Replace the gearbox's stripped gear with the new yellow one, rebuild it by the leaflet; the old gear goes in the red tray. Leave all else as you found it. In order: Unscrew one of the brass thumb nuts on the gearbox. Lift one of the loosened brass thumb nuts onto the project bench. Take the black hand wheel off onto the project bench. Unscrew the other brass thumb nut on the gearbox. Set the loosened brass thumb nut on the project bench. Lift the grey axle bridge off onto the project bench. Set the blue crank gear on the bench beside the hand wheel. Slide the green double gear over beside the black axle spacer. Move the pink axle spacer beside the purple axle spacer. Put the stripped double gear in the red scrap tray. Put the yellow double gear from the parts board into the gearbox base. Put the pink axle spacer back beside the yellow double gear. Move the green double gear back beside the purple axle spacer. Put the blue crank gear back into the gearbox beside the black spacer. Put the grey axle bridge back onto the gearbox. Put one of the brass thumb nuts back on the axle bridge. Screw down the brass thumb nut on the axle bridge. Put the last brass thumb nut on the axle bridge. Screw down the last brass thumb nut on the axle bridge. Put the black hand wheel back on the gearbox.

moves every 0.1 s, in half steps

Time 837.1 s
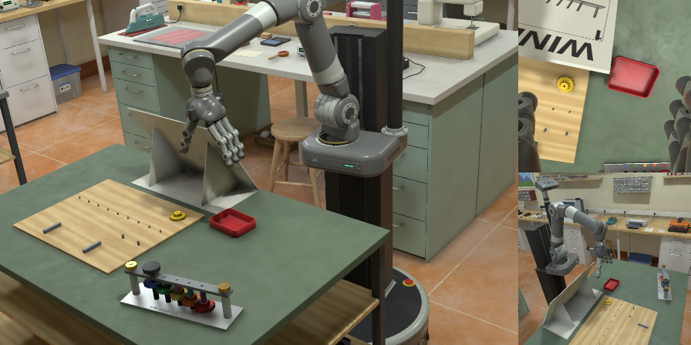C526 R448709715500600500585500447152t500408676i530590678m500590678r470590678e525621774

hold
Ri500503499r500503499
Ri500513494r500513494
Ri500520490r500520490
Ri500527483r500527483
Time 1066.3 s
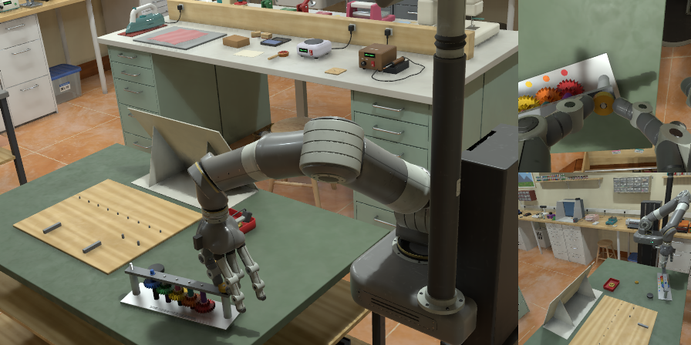C526 R461738588500600500567500425020t500476675i530595676m500519677r470595677e521628521

hold
Rt500507498m500490497
Rt500501500m500499500
Rt500498500m500501500
R500502500500492500500t500497500m500502500
R500502500500456500500t500496500m500503500
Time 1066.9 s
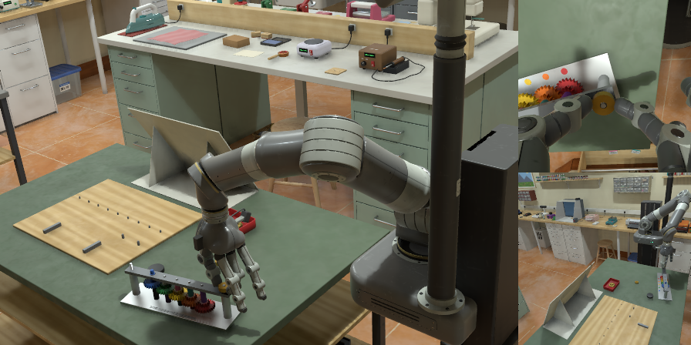C526 R461738588500600500572500431025t500473676i530595676m500522678r470595677e521628522

R502500501500418500500m500504500
R501498503500402500500t500497500
R501498503500400500500t500499500i500511494m500503500r500511494
R500498500500400500500i500520489m500503500r500517491
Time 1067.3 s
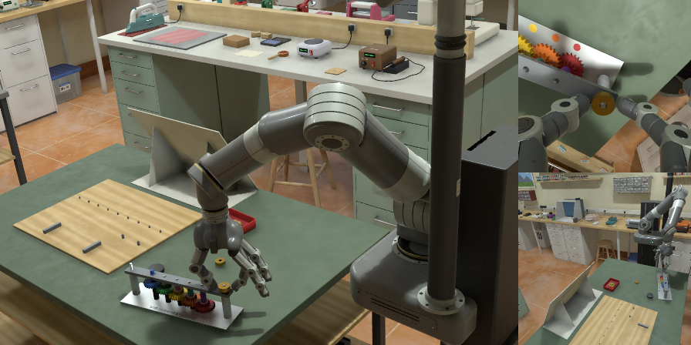C526 R461738589500600500600500498032t500470676i530600673m500526678r470600674e524618533

R499498502500398500500i500520488r500517490
R499498502500398500500i500517488r500516489
R499500502500400500500t500499500i500511491r500513490
R500500500500400500500i500508494r500510492
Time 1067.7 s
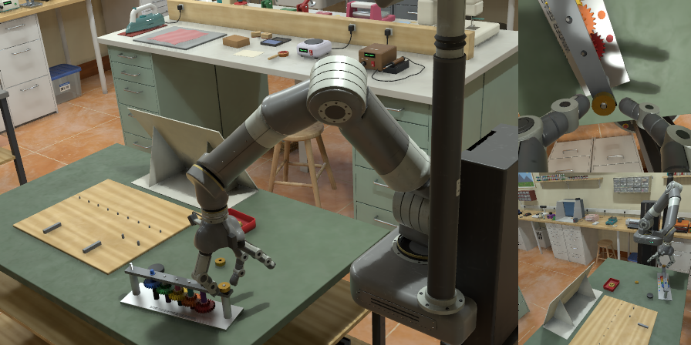C526 R461738589500600500572499570034t500470676i530621660m500527678r470620661e527610545

R500498500500400500500r500506495
R499498502498400499500i500502499
R499500502498400499500
R500500500499400502500r500501499
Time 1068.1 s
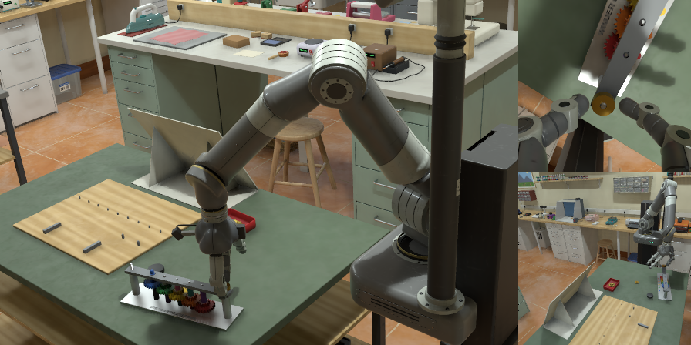C526 R460738589500600500501500600035t500470676i530624658m500527678r470624658e528606555

R501498498499400502500i500501499
R500498500500400500500
R497500501500400500500e501494526
R498500499500400500500
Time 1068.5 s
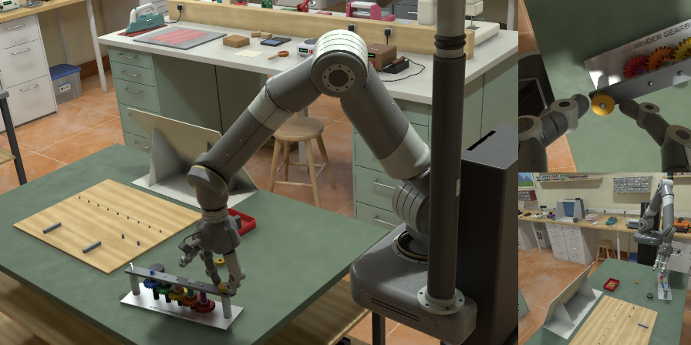C526 R460738589500600500430500572035t500470676i530623658m500527678r470625657e530603563

R501500498500398500500
R502498501500400500500
R500498500500400500500
R501500498501400498500
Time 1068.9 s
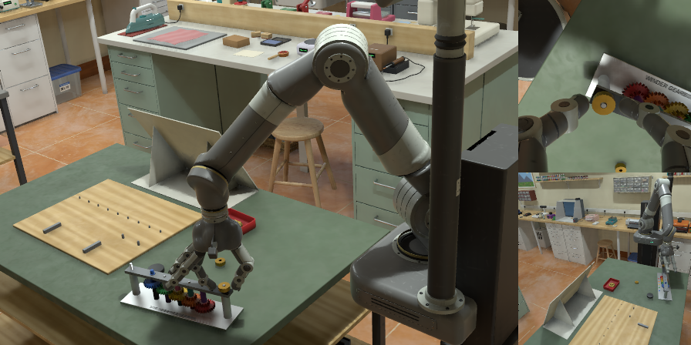C526 R460738589500600500400500501035t500470676i530623658m500527678r470625657e531602569

R501500498501400498500
R500500500498400499500e502498518
R500500500498400499500
R501500498500400500500
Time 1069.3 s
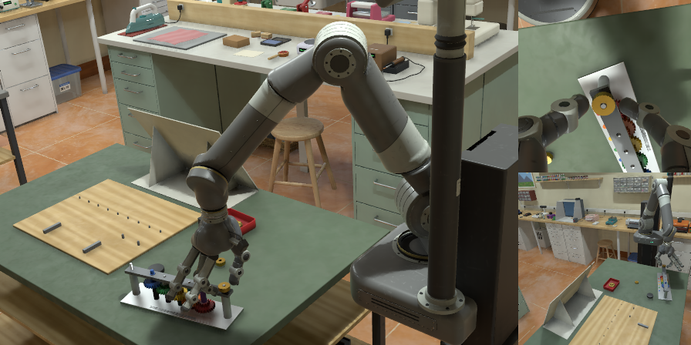C526 R460738588500600500428500430035t500470676i530623658m500527678r470625657e531602574

R500498500500398500500
R502498501500400500500
R502500501500400500500
R502502501500400500500
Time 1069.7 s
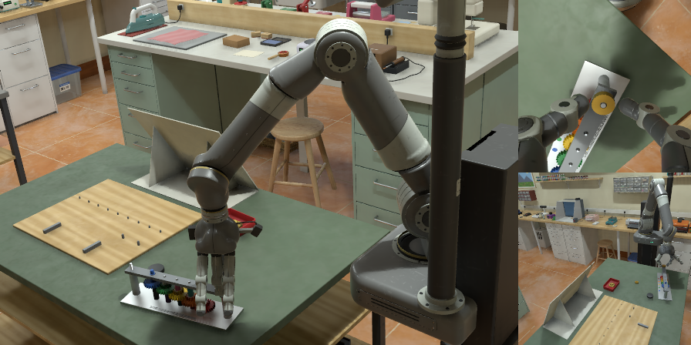C526 R460738588500600500499500400035t500470676i530623658m500527678r470625657e532601579

R502500501500400500500
R502498501500400500500e502500513
R502500501500398500500
R500500500500398500500
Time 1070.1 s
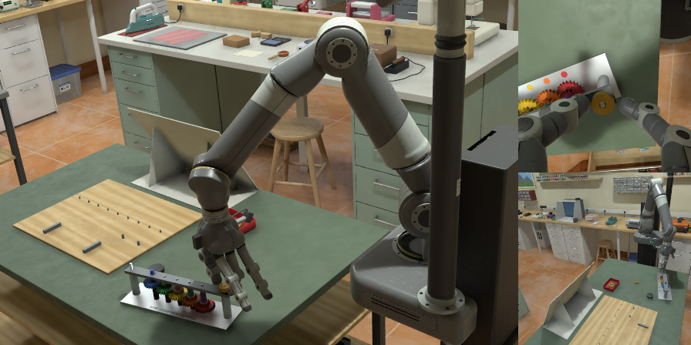C526 R461738588500600500570500429035t500470676i530623658m500527678r470625657e533601583

R499500502500408500500
R499500502500444500500
R500500500498482499500
hold
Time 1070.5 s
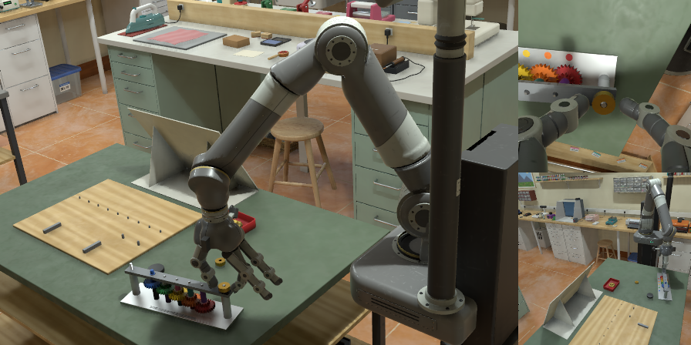C526 R461738589500600500590500457035t500470676i530623658m500527678r470625657e533601586

R502500501500500500500
Rt500504500m500497500
Rt500505500m500496500
Rt500505500m500496500
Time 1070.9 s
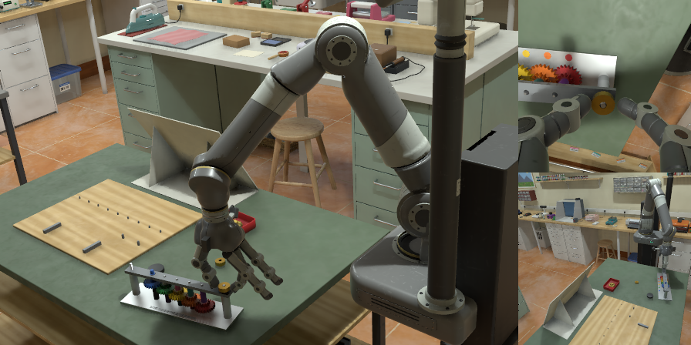C526 R461738589500600500591500458029t500473676i530623658m500525678r470625657e533601586

R500500500t500505500m500496500
Rt500499500m500496500
Rt500499500m500496501
Rt500503499i500501499m500498499
Rt500509498i500499501m500492497r500496504
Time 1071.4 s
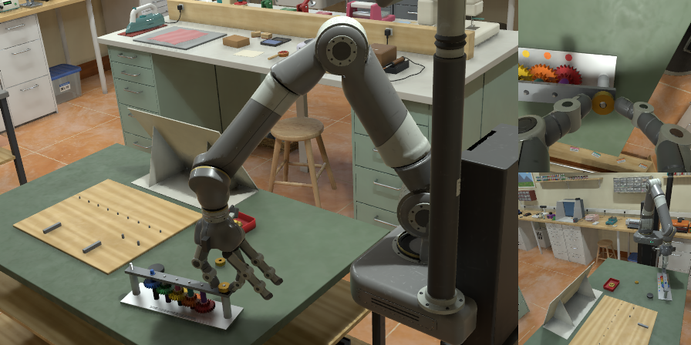C526 R461738589500600500591500458025t500473676i530623659m500521678r470624657e533601586

R500500500500508500500t500513496i500495504m500486494r500493506
R500500500500544500500t500513496i500491507m500484494r500493506
R501500498500582500500t500513496i500492507m500484494r500492506
R501500498500600500500i500492506r500492506
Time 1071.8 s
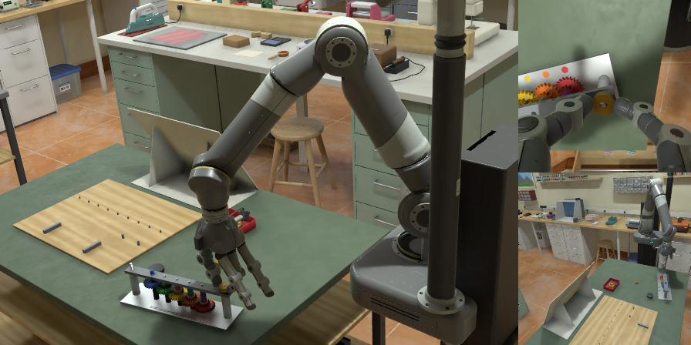C526 R461738589500600500565500424022t500475676i530615665m500521677r470616664e533601584

R501500498500602500500i500492506r500492506e497500473
R501500498500602500500t500512496i500495504r500492505
R499500497500600500500r500492505
R498500499500602500500r500493504
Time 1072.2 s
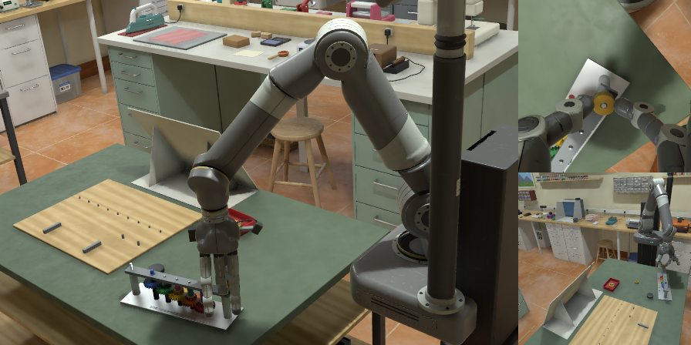C526 R460738588500600500492500400022t500475676i530607671m500521677r470606671e532601579

R498500499500602500500i500501499r500493504
R500500500500600500500
R500500500500600500500r500495502
R500500500500602500500e497502473
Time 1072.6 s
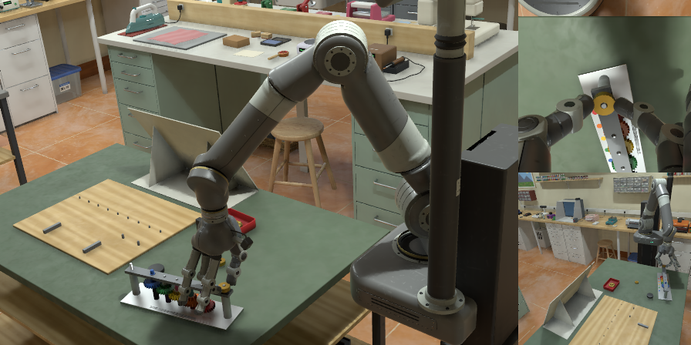C526 R460738588500600500424500435022t500475676i530604673m500521677r470599675e532601575

R500500500500602500500r500497501
R500500500500602500500r500496502
R499500502500600500500
R499500502500600500500
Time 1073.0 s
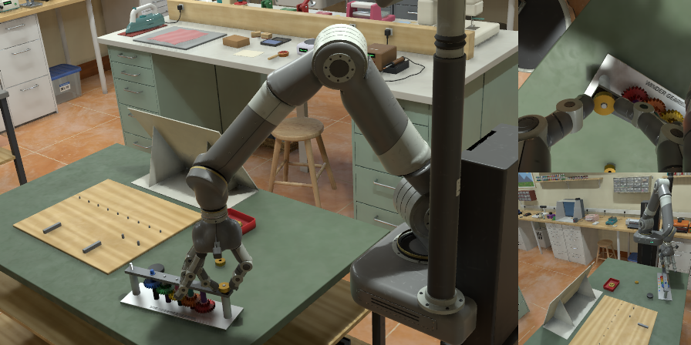C526 R460738589500600500400500509022t500476676i530603673m500521677r470595676e531602570

R499500502500602500500e497504471
R499500502500602500500
R502500501500600500500
R502500501502600501500
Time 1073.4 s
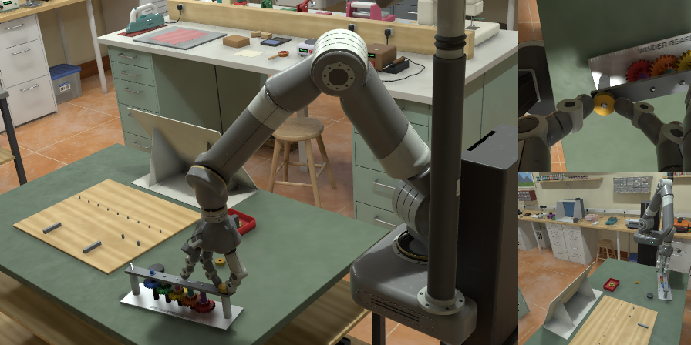C526 R460738589500600500436500577022t500476676i530603673m500521677r470594677e530603564

R502500501502600501500
R502500501500602500500e494508464
R502500501500602500500
R502500501500600500500
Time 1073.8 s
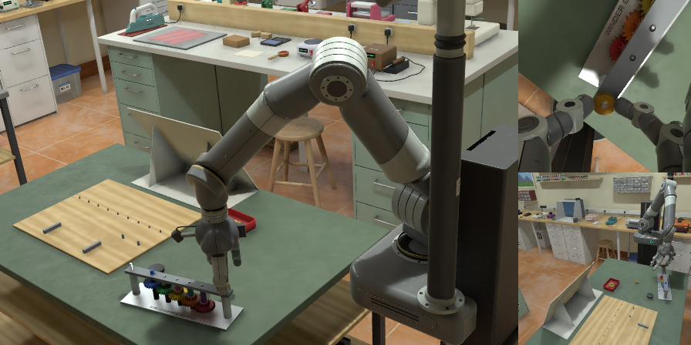C526 R460738589500600500509500600022t500476676i530603673m500521677r470594677e529605556

R502500501500600500500
R502500501502602501500e493518453
R503500499502602501500
R503500499500600500500
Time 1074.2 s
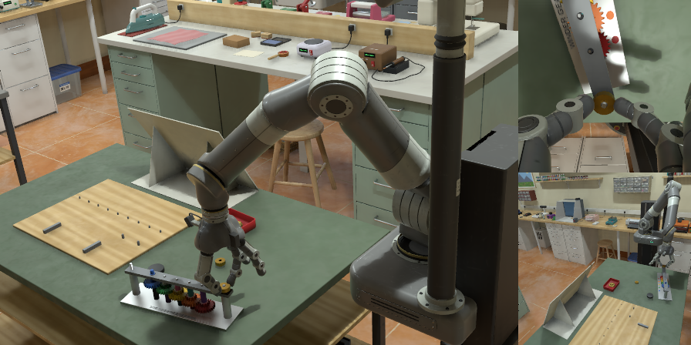C526 R461738589500600500577500564022t500476676i530603673m500521677r470594677e527609547

R502500501500600500500
R503500499500602500500
R503502499500600500500e487540440
R503502499500600500500
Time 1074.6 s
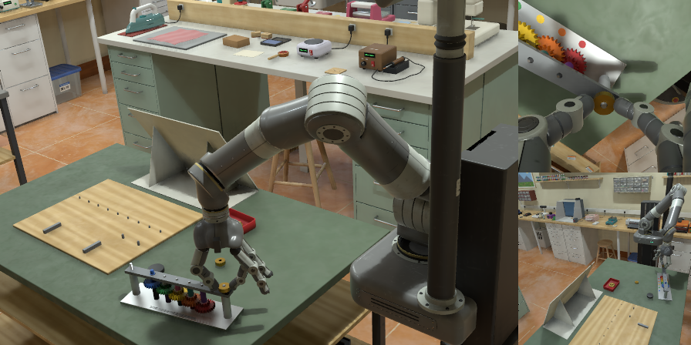C526 R461738589499600500600501491022t500476676i530603673m500521677r470594677e525615536

R501500498501602498500
R501502498501600498500
R501502498500594500500
R502500501500558500500
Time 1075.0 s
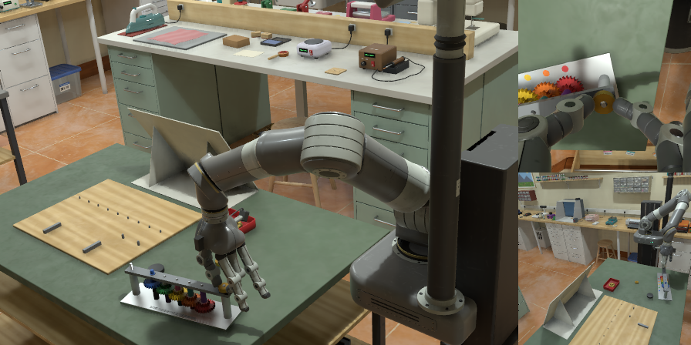C526 R460738588500600500569501428020t500476676i530603673m500519677r470594677e522627523

hold
hold
R502502501500500500500
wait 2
Rt500509497i500503498m500489496
Rt500503499i500501499m500496499
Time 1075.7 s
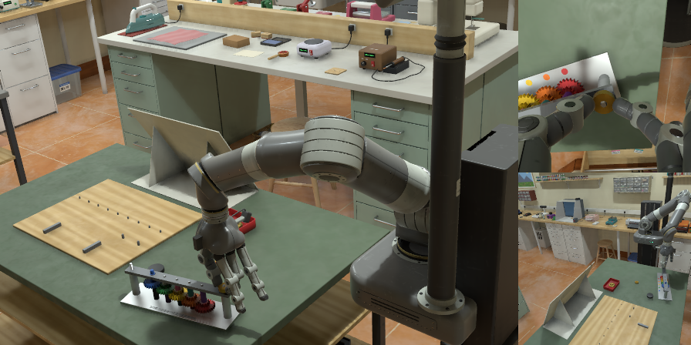C526 R460738588499600500567501426020t500476676i530603673m500520677r470594677e521628522

Rt500499500i500501500m500501500
R502498501t500498500m500502500
R501482503500496500500t500497500m500503500
R501466509500486500500t500496500i500501500m500504500
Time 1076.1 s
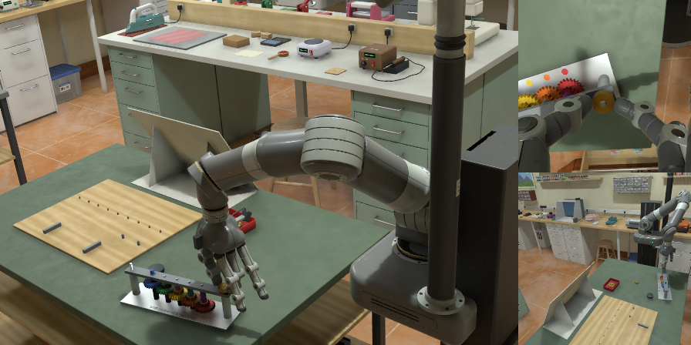C526 R461736589500600500568501427025t500474676i530603673m500522677r470594677e522627522

R498466523498456499500t500488500i500511493m500513500r500515492
R495474538498426499500t500488500i500515489m500513501r500520488
R492484546500412500500i500511492r500520487
R494490547502410501500i500508493m500505500r500515489
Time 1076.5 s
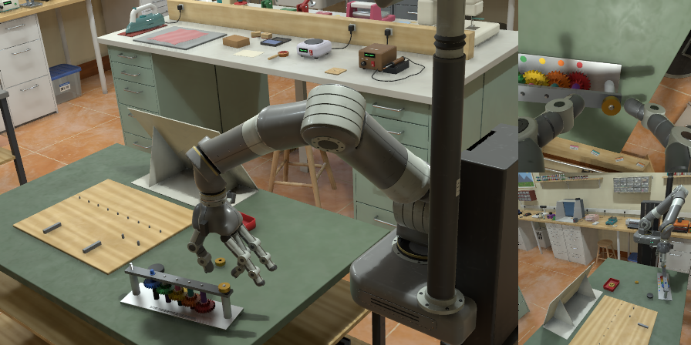C526 R460731596500600500595500468049t500463676i530616665m500535678r470612666e523617534

R495496545500410500500i500508493m500502500r500510493
R494498547500410500500i500507494r500507495
R493498549500410500500r500504497
R495500545500410500500r500502498
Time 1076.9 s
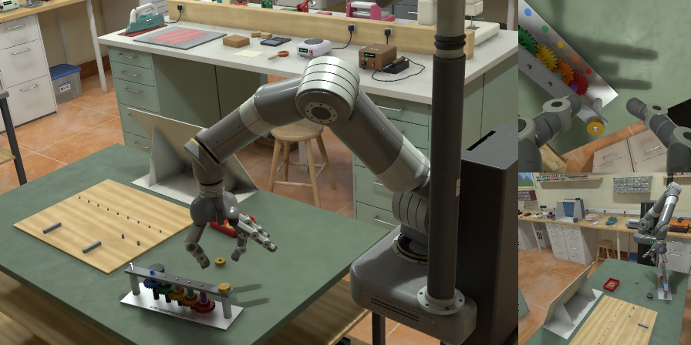C526 R459730606501600500593499537052t500461676i530623658m500536678r470623658e522611550

R495500545499410502500i500501499
R495500545499410502500i500501499r500501499
R497498545502410501500
R495498545502410501500
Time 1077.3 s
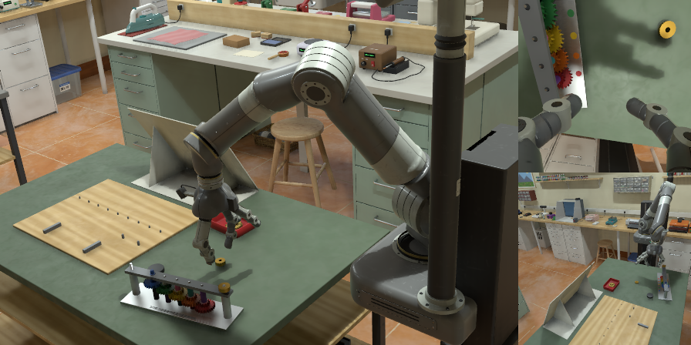C526 R457730616500600500547500588052t500461676i530624657m500536678r470625657e522608564

R495500545500410500500
R494500547500410500500
R494498547500410500500
R495498545500412500500
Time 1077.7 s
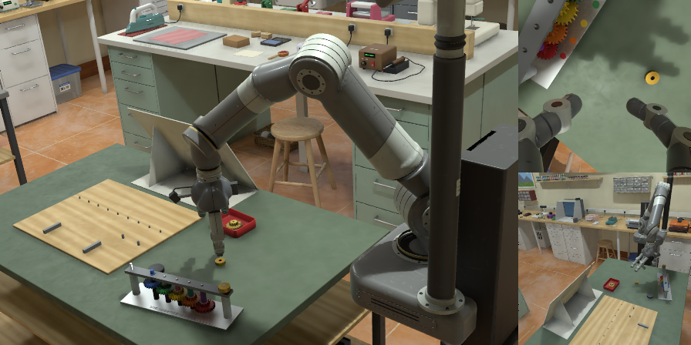C526 R456730626500600500478500598052t500461676i530625657m500536678r470625657e521608575

R495500545499412502500
R494500547499410502500e496504541
R496500547500410500500
R495504545500410500500
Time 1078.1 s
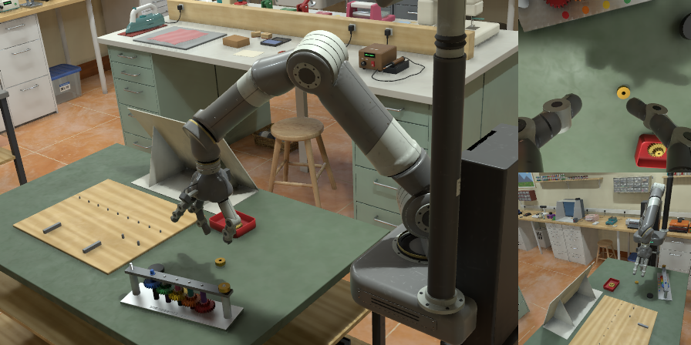C526 R455730636500600500421500561052t500461676i530625657m500536678r470625657e521608585

R495514545500410500500
R495526545500412500500
R495540538500424500500
R498554531500440500500
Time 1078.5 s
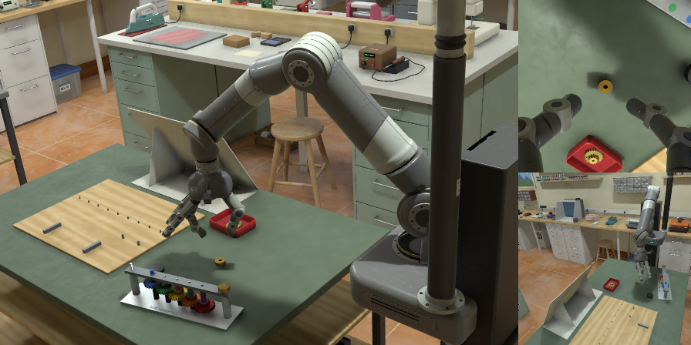C526 R453736646501600500400501500052t500461676i530625657m500536678r470625657e518612596

R496560522501460503500
R500562513501476503500
R500554506500488500500
R499544502
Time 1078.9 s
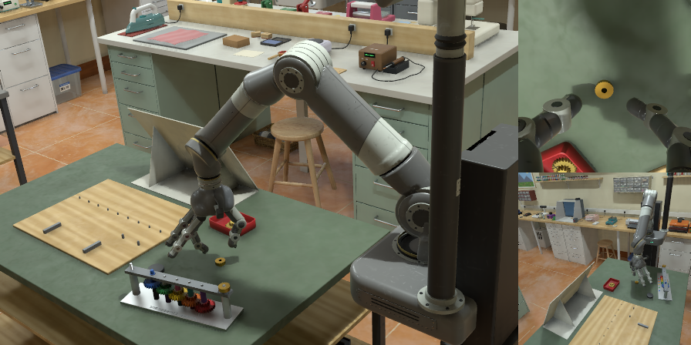C526 R453749649500600500403500477052t500461676i530625657m500536678r470625657e514618602

R502524501
R503506499
hold
hold
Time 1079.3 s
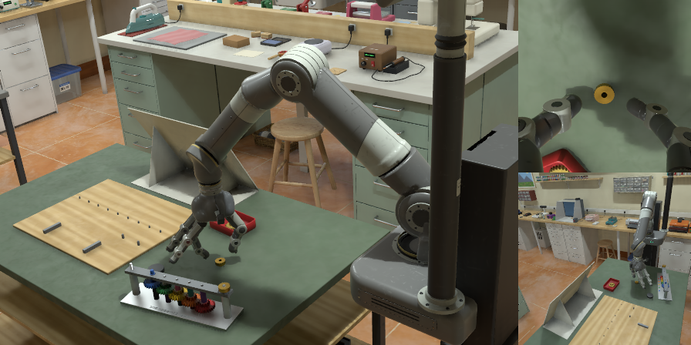C526 R453752649500600500403500478052t500461676i530625657m500536678r470625657e513619603

R500516500t500504500m500496500
R500530500t500505500m500495500e485514499
R500534500t500505500m500495500
R500530500t500505500m500495500
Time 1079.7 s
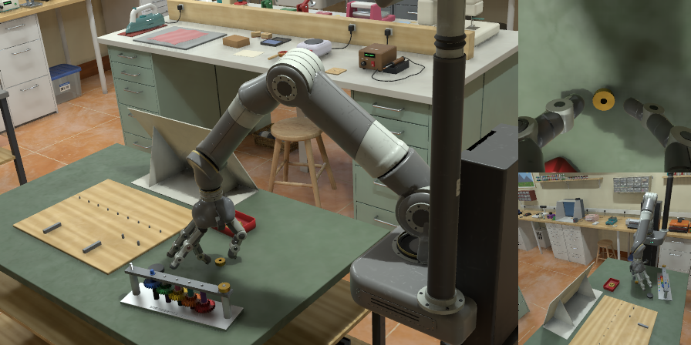C526 R453757649500600500403500478044t500465676i530625657m500532678r470625657e510622603

R501518503t500505500m500495500
Rt500505500m500495500
R500500500t500505500m500495500
Rt500505500m500495500
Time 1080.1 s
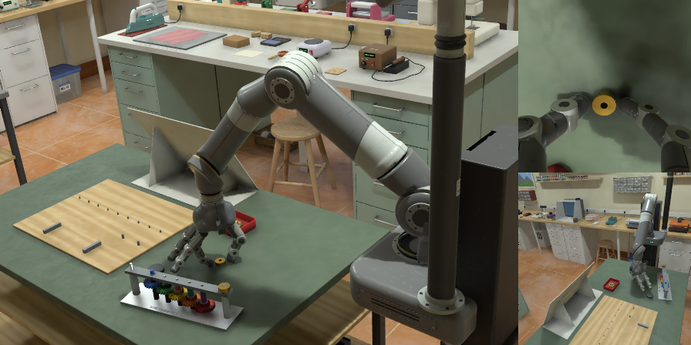C526 R453759649500600500403500478033t500470676i530625657m500526678r470625657e509623604

Rt500505500m500495500
Rt500505500m500495500
Rt500505500m500495500
Rt500505500m500500501
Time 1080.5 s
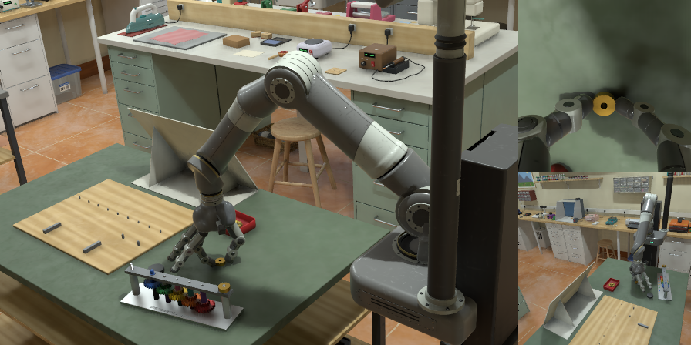C526 R453759649500600500403500478024t500475676i530625657m500522678r470625657e509623604

Rt500504498i500498502m500493497r500498502
Rt500509497i500493506m500484494r500493506
R500498500t500513495i500493506m500477490r500493506
R500480500i500492506m500479491r500492506
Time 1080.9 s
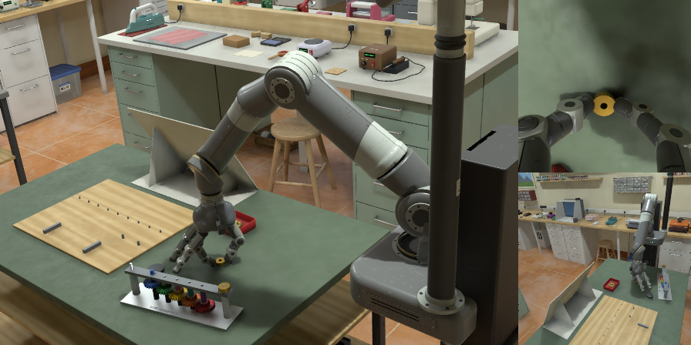C526 R453759649500600500403500478020t500476676i530619661m500520678r470620661e509623604

R500460500502498501500t500514495i500492506m500479492r500492506
R498436499502496501500i500492506r500492506
R495420496500494500500i500492505r500492505
R487416493498488499500i500492505r500492505
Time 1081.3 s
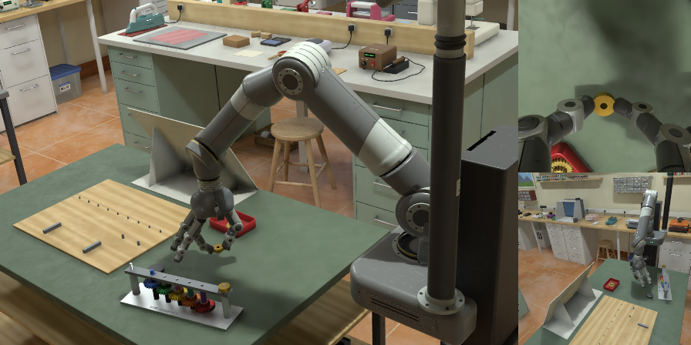C526 R452746649500600501403500475020t500476675i530610668m500520678r470610668e515617601

R479418488498478499500i500492505r500492505
R463426478500458500500i500492505r500492505
R446440468501438498500i500493504r500493504
R431466461501422498500
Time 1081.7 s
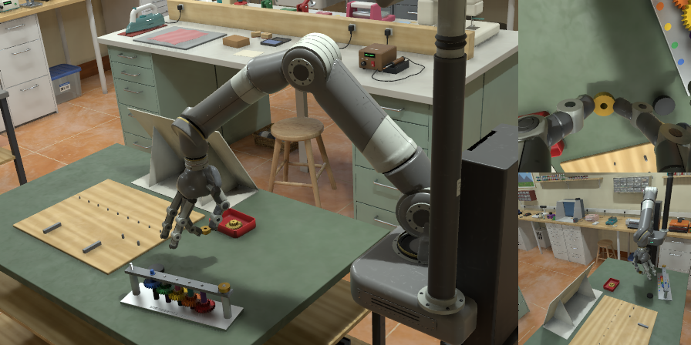C526 R445730644500600500416500446020t500476675i530600674m500520678r470600674e518613599

R424490458500414500500
R422500457500412500500e464532504
R424500456500412500500e461536503
R423500454500412500500
